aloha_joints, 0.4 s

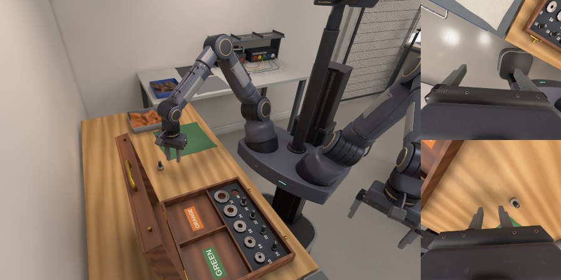R joints 2 27 -6 95 -20 57 -26, 478 -292 102, 0 0 -100, 50 -87 0, 34. L joints 20 -1 0 101 -20 74 -16, 346 396 224, 0 0 -100, 0 -100 0, 110. Torso joints 485. Base. Camera 917 352 772, -57 -56 -60, -71 70 2
[0.349, -0.015, 0.000, 1.756, -0.340, 1.293, -0.273, 1.00, 0.031, 0.479, -0.112, 1.654, -0.356, 0.993, -0.458, 0.31, 0.485, 0.000, 0.000, 0.000]

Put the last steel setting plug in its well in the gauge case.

[0.349, -0.015, 0.000, 1.756, -0.341, 1.293, -0.272, 1.00, 0.182, 0.548, -0.123, 1.514, -0.324, 1.006, -0.641, 0.35, 0.485, 0.000, 0.000, 0.000]
